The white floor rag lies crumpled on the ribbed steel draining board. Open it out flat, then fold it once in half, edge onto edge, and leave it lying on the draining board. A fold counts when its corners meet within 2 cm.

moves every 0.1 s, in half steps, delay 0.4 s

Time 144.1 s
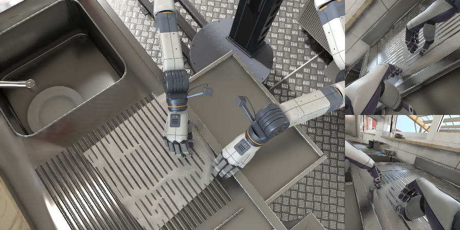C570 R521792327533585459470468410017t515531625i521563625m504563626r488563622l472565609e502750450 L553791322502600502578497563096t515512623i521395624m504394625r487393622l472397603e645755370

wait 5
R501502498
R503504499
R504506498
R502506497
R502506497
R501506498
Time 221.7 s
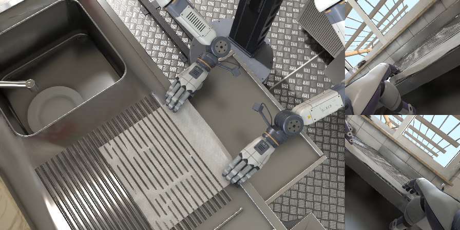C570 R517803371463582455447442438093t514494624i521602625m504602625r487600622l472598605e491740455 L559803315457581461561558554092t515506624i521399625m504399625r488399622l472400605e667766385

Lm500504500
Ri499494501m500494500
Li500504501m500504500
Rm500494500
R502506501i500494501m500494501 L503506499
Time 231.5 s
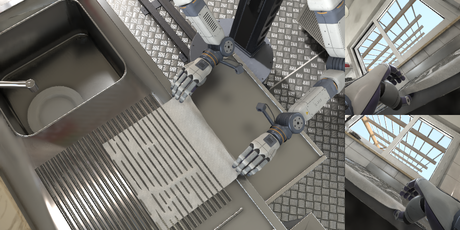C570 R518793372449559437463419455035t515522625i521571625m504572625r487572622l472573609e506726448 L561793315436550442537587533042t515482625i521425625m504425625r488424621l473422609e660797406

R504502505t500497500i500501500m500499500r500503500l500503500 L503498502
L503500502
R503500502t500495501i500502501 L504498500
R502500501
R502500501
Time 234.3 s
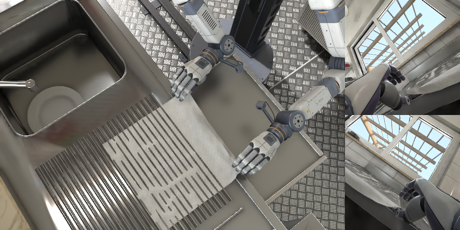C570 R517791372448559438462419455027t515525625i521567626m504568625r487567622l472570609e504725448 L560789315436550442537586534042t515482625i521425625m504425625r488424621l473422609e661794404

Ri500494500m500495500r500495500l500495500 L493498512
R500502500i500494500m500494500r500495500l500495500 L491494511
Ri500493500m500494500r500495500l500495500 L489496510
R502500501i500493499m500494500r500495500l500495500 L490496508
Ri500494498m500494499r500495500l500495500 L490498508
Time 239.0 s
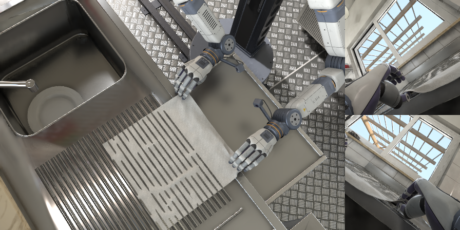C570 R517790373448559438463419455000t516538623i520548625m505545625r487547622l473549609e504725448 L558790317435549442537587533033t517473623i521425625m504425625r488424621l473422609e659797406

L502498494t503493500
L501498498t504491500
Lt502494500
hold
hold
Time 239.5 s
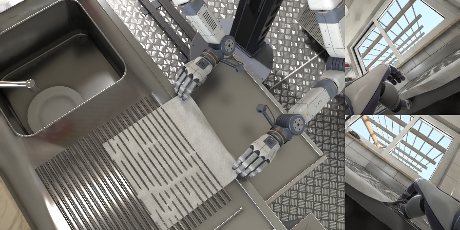C570 R518791372448559438463419455000t516538623i520548625m505545625r487547622l473549609e504725448 L560792313436550442537587533050t512489625i521425625m504425625r488424621l473422609e659796405

hold
L502498501
L503498502
L505498503
L506498506
hold
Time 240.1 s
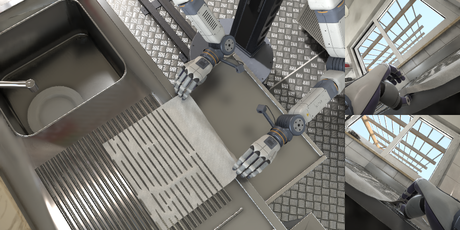C570 R517791372448559438463419455000t516538623i520548625m505545625r487547622l473549609e504725448 L560792313436550442537587533042t515482625i521425625m504425625r488424621l473422609e659796405

hold
L500500500
hold
hold
L502502501503500499500t500495500i500504500m500505500r500505500l500505500
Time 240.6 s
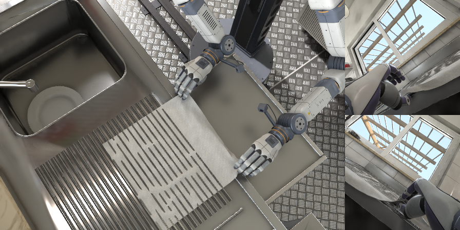C570 R517791372448559438463419455000t516538623i520548625m505545625r487547622l473549609e504725448 L561791314436549442537587533042t515482625i521425625m504425625r488424621l473422609e660795405

hold
L504502500t500495500i500504500m500505500r500505500l500505500
L503502502t500495499i500504500m500505500r500504500l500505500
Li500504500r500504500
Lt500499500i500501500m499500500r500504500l500504500
Lt500494499i500501500m500501500r500505500l500504500
Lt500499500i500502500m500501500r500501500l501500500
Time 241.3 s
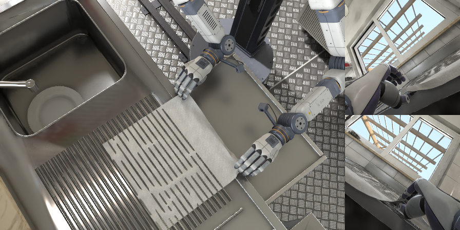C570 R517791372448559438463419455000t516538623i520548625m505545625r487547622l473549609e504725448 L562791314436550442537586534032t515476625i521430625m504430625r488429621l472428609e661795405

Lt501493498i500504499m500503499r500503500l500503500
Lt500502500i500499500m499500500r500499500l500499500
Lt500496500i500501500m500501500r500503500l500503500
Lt499500502i500502501m500504501r500504500l500505500
L502502501
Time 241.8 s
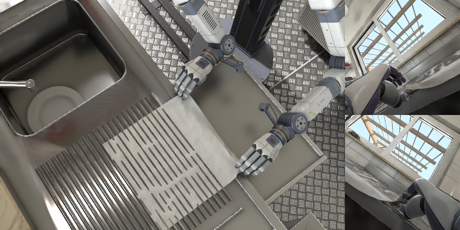C570 R517791372448559438463419455000t516538623i520548625m505545625r487547622l473549609e504725448 L562791314436550442537586534023t515471624i521433625m504433625r488435621l473433609e661795405

Lt500497500i501504500m500505500r500505500l500505500
L502502501t500494500i501505500m500506500r500505500l500505500
L501500503i500505500m500506500r500505500l500505500
Lt500496500i500505500m500506500r500505500l500505500
Lt500495500i500505500m500506500r500505500l500505500
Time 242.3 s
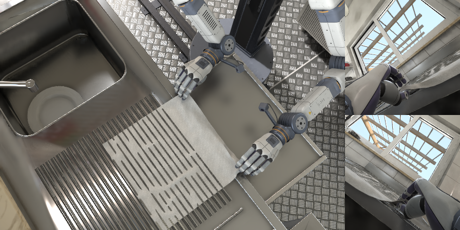C570 R517791372448559438463419455000t516538623i520548625m505545625r487547622l473549609e504725448 L562792314436550442537586534016t515469625i521437625m504438626r488440621l472439609e662795406

Lt500495500i500505500m500506500r500505500l500505500
Lt500495500i500506500m500506500r500505500l501505500
Lt500494500i500506500m500506500r500505500
Lt500493499i500507499
Li499505498m500503498l500501500
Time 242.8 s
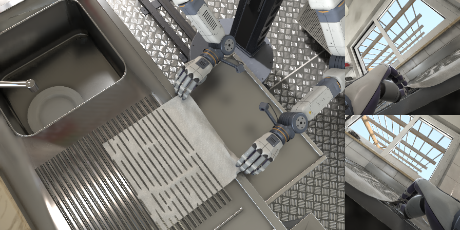C570 R517791372448559438463419455000t516538623i520548625m505545625r487547622l473549609e504725448 L562792315436550442537586534000t515461625i521445626m504448626r488448622l472447609e662795406

Lt501484494i499509496m501506496
Lt502475489i498513494m501508495
Lt503469486i498516493m501509495
hold
hold
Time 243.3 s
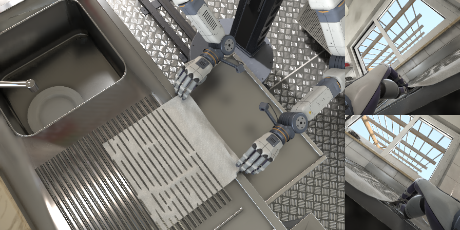C570 R517791372448559438463419455000t516538623i520548625m505545625r487547622l473549609e504725448 L562792315436550442537586534000t515461626i521449626m504452626r488453622l472451609e662795406

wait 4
R500498500
R498496499 L498498499
R497492498 L498492499501500498500
R497490498 L498486496
R495484497 L495482497502500497500
R492480497 L492478495502500497500
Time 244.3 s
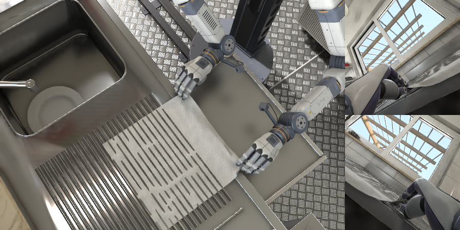C570 R517790372448559438463419455000t516538623i520548625m505545625r487547622l473549609e504725448 L562792315436550442537586534000t516461626i523450625m503454625r488453622l472451609e662795406

R492474495e485486509 L491472492503500495500
R492470495498500499500 L489470491503500495500
R489466491 L488466490504500493500
R486462491e483478515 L486462489506500494500
R486456489501498498500e475478520 L484454488506500494500
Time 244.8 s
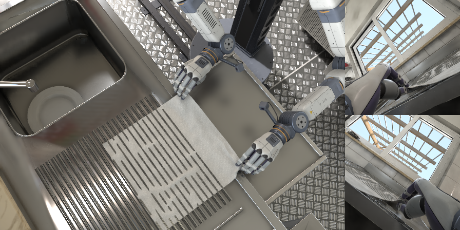C570 R516787372448559438463419455000t516538623i520548625m505545625r487547622l473549609e502722449 L561788314437553443539585535000t516461626i523450625m503454625r488453622l472451609e664790401

R483452489502498497500e469480523 L484448488507500493500
R480446487505500496500e466478524 L481442488505500492500
R481446488506500494500e463486524 L481442488505500492500
R482446487506500494500e462490526 L481444488506500494500
R481448485506500494500e465496525 L481446488506500494500
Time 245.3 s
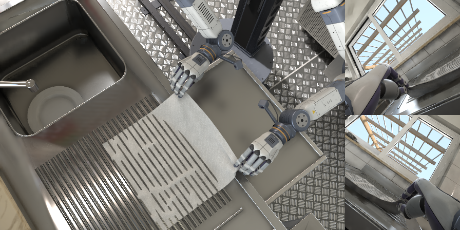C570 R513778369449559438462420455000t516538623i520548625m505545625r487547622l473549609e497717453 L558779311440558445543581539000t516461626i523450625m503454625r488453622l472451609e666776390

R481448485506500494500e468498525 L480446487507500493500
R479444484506498494500e471496524 L481444485505500492500
R480442487506498494500 L484440485507500493500
R481444488506500494500e493464519 L485440486506500494500
R486446489506500494500 L487440487506500494500
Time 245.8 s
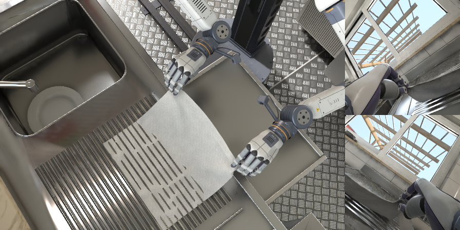C570 R509765366451565442458424450000t516538623i520549625m505545625r487547622l473549609e489715459 L553765308443564448548577543000t516461626i523450625m503454625r488453622l472451609e665758380

R484446488506500494500 L487444487504500493500e478470482
R481444488506500494500 L486444489504500493500
R481442488505500496500 L484440488503500495500
R482442487505500496500 L481438488505500496500
R484446488505500496500 L481440488505500496500
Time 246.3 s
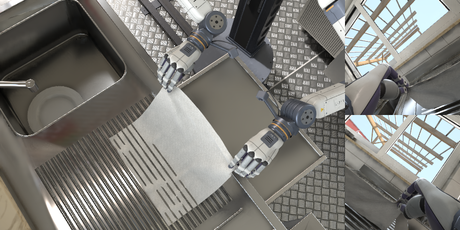C570 R505751363455570445455429446000t516538623i520549625m505545625r487547622l473549609e486708464 L550751305448570452552571547000t516461626i523450625m503454625r488453622l472451609e660749375

R486444489505500496500 L480442490505500496500
R489444491505500496500 L485442490503500495500
R493446493 L488442493502500497500
R493448496502500497500 L490442494502500497500
R493450496502500497500 L490448496502500497500
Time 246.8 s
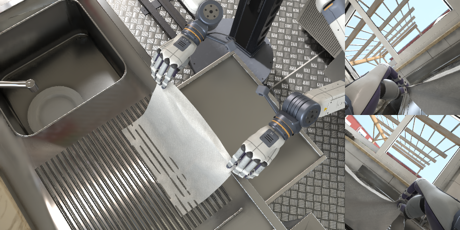C570 R500738360458574448452433443000t516539623i520549625m505545625r487547622l473549609e486702467 L545737302451574455555567550000t516461626i523450625m503454625r488453622l472451609e651745370

R493454496504500498500 L492454497502500497500
R495460497 L494462498
R498464496501500498500 L498466496501498498500
R498468496501500498500 L500470496501500498500
R499474497 L502474497
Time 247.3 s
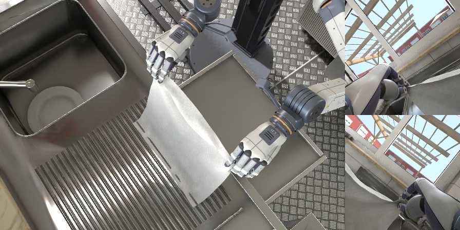C570 R498725358460577451450436441000t516539623i520549625m505546625r487547622l473549609e488697469 L543723300453577457558564551000t516461626i523450625m503454625r488453622l472451609e643740367

R499478497 L502478497501500498500
R500484500 L501484498
R500488500501500498500 L500488500
R499492502 L500494500
hold
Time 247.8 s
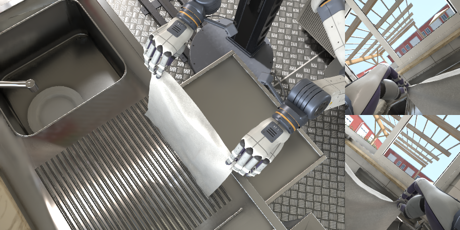C570 R498717358461578452450438440000t516539623i520549625m505546625r487547622l473549609e489694470 L542716300454578458559562552000t516461626i523450625m503454625r488453622l472451609e639737366

R500500500
hold
hold
hold
hold
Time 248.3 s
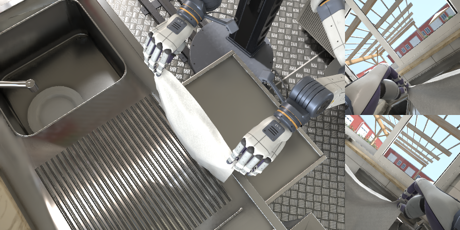C570 R498715358461579452449439440000t516539623i520549625m505546625r487547622l473549609e490693470 L542714300455579458559562552000t516461626i523450625m503454625r488453622l472451609e638737366

hold
hold
hold
hold
hold
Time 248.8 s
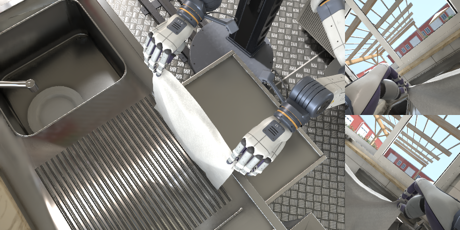C570 R498715358461579452449439440000t516539623i520549625m505546625r487547622l473549609e490693470 L542714300455579458559562552000t516461626i523450625m503454625r488453622l472451609e638737366

hold
hold
hold
hold
hold
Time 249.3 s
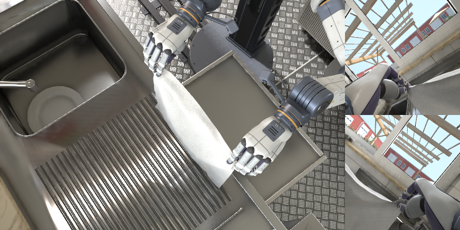C570 R498715358461579452449439440000t516539623i520549625m505546625r487547622l473549609e490693470 L542714300455579458559562552000t516461626i523450625m503454625r488453622l472451609e638737366

hold
hold
hold
hold
hold
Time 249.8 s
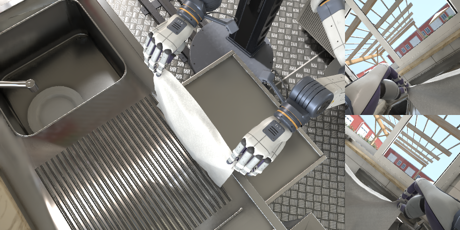C570 R498715358461579452449439440000t516539623i520549625m505546625r487547622l473549609e490693470 L542714300455579458559562552000t516461626i523450625m503454625r488453622l472451609e638737366

hold
hold
hold
hold
hold
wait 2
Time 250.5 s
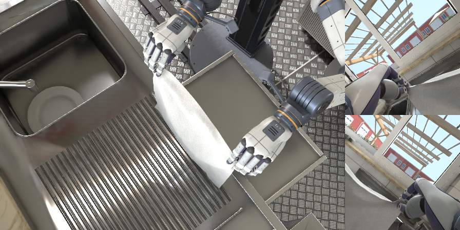C570 R498715358461579452449439440000t516539623i520549625m505546625r487547622l473549609e490693470 L542714300455579458559562552000t516460626i523450625m503454625r488453622l472451609e638737366

hold
R502498501 L502498501
R505498503 L504498505503500499500
R509498508 L509498508
R513498513 L514498511
R520496517503500499500 L519496515501500498500e525494506
R525496521 L524494518
R530496524504500498500 L531494522504500498500
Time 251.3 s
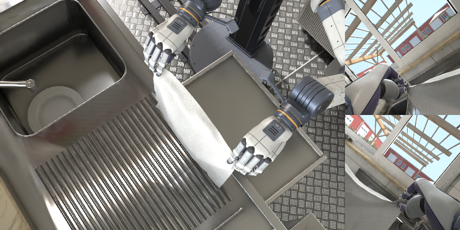C570 R498715358461579452449439440000t516539623i520549625m505546625r487547622l473549609e490693470 L543713300455579459559561553000t516460626i523450625m503454625r488453622l472451609e639737366

R533498526504500498500 L534498524504500498500
R536498525504500498500 L538496526504500498500
R538502526504500498500 L538496529504500498500
R538502526504500498500 L538496529505500496500
R538502526504500498500 L538500529
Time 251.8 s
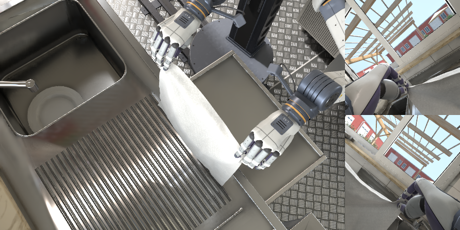C570 R504714363462580454449440439000t516539623i520549625m505546625r487547622l473549609e490690472 L549713304456580460560560554000t516460626i523450625m503454625r488453622l472451609e646735368

R539504527504500498500 L539502532502502497500
R538506529505500496500 L543506532503500495500
R540506530 L543508532505500496500
R538508529504500498500 L541510528505500496500
R536510525504500498500 L532510525
